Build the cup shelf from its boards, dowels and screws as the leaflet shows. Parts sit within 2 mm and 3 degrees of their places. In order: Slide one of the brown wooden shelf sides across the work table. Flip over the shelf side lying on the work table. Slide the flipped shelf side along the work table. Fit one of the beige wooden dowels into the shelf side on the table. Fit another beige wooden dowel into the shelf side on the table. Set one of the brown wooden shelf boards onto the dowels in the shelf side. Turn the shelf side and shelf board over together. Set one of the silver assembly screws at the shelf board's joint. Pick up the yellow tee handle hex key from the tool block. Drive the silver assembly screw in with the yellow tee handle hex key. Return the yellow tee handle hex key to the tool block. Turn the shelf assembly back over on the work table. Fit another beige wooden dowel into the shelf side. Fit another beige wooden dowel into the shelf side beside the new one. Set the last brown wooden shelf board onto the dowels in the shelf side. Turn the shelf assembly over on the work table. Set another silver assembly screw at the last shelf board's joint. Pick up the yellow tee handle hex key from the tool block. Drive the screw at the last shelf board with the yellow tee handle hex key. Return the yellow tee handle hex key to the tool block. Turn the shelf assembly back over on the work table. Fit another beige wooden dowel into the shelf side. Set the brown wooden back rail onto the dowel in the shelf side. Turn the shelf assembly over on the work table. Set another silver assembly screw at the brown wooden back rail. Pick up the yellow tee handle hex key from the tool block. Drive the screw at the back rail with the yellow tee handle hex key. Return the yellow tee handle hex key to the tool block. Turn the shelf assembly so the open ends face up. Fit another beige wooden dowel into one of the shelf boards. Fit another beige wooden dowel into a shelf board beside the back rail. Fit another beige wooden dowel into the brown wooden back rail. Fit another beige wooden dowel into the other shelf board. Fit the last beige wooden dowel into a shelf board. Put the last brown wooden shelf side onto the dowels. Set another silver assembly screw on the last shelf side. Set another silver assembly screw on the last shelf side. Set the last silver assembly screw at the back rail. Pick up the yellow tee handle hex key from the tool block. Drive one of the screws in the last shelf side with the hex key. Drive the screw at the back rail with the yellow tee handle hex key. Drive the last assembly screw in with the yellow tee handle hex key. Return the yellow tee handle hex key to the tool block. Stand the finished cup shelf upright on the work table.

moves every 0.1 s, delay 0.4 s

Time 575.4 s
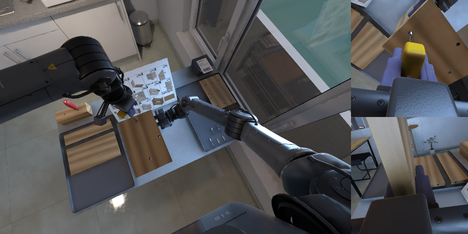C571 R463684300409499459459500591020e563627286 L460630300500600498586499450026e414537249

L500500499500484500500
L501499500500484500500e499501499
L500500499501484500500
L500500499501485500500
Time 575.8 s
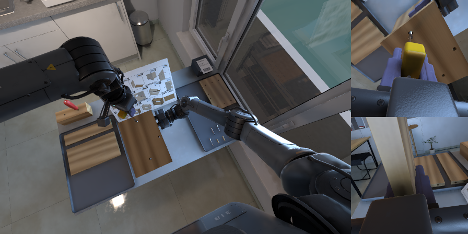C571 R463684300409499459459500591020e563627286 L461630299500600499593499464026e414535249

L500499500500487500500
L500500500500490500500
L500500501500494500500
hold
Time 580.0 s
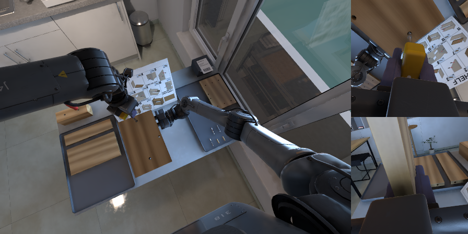C571 R463684300408499460460500592020e564627286 L461632300499600500417499555026e424521248

L500506497500554499500
L501506497500551500500
L501506498499532500500
L501506497499512500500
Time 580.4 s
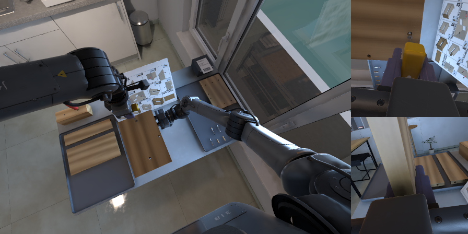C571 R463683300408499460460500592020e564627286 L461631299499600501482499598026e424521247

hold
hold
L500504498499501499500
L500501498499500499500
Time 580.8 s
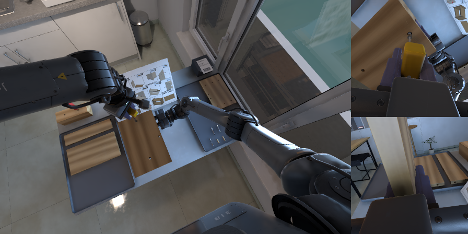C571 R463684300408499460460500592020e564627286 L461632299500600501546499589026e425519247

L500498498
L501496499499497500500
L501496500499478500500
L501498500500458500500
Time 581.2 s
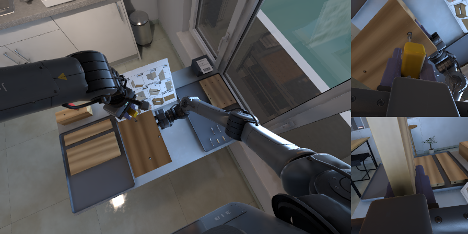C571 R463684300408499460460500592020e564627286 L461632299500600502547499588026e425519247

L499500501500450499500
L499500501500448499500
L500500501500448500500
L501500501500449500500
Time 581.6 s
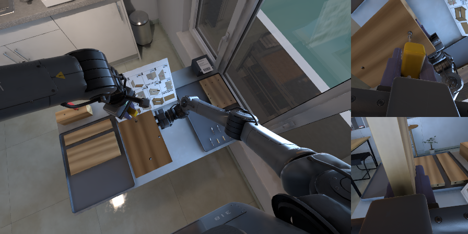C571 R463684300409499459459499591020e564627286 L462631298500600501533500594026e424519247

L500500501500449500500
L499500501500448500500e495511502
L500500501500448500500
L500500501500448500500
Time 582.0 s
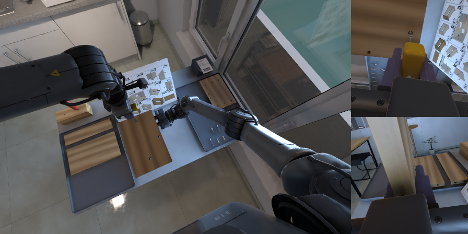C571 R463684300409499459459499591020e564627286 L462631299500600500456500590026e419526247

L500500501500448500500
L499500501500448500500e495510501
L499500500500449500500
L500500500500448500500e500501500
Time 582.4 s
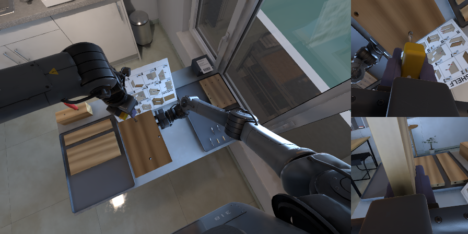C571 R463684300409499459459499591020e564627286 L462631299500600500405500532026e416531248

L500500500500448500500e501499500
L499499500500448500500e500498500
L498500500500448499500e500499499
L499500500500448499500
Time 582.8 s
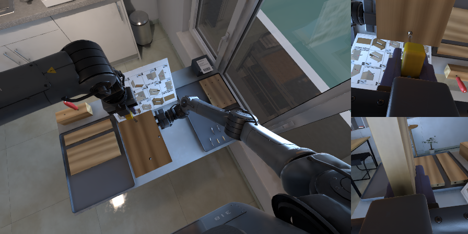C571 R463684300409499459459499591020e563627286 L461631299500600500411500454026e413537249

L500500500499448500500e500500500
L499499501499448500500e501498501
L499499500500449500500e500498500
L500501499500449500500e500499499
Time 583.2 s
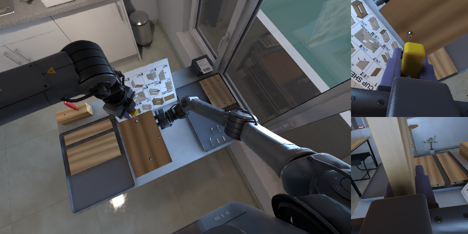C571 R463684300409499459459499591020e564627286 L461631299500600500472500404026e413536248

L501500500500448500500
L501500499500448500500e500500500
L500500499500448500500e500497500
L500499500500452500500
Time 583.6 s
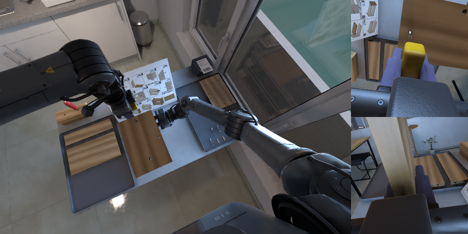C571 R463684300409499459459499591020e563627286 L461631299501600500549500413026e413536248

L500500500500470500500
hold
hold
L500499500500500500500
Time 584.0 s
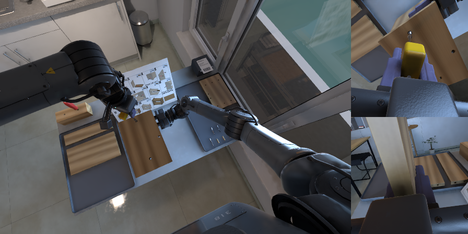C571 R463684300409499459459499591020e563626286 L461631299500600501597500475026e413536248

hold
L500500500500499500500
L499500500500497500500
L499500501500495500500
L500501501500496500500
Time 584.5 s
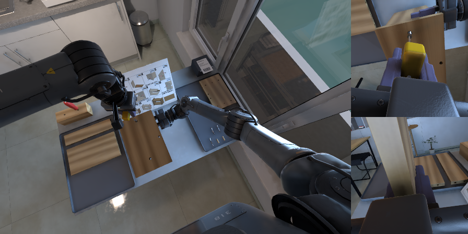C571 R463684300409499459459499591020e563627286 L461631299500600501600500501026e412538249

hold
L500501501
L499502501
L500502501
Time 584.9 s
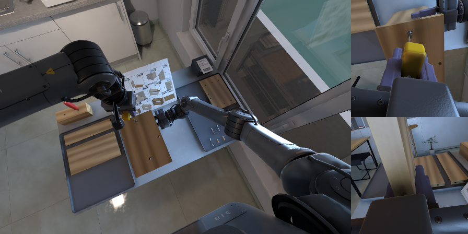C571 R463684300409499459459499591020e563627286 L461631299500600501600500505026e412539249

L500502500
hold
hold
L500503500
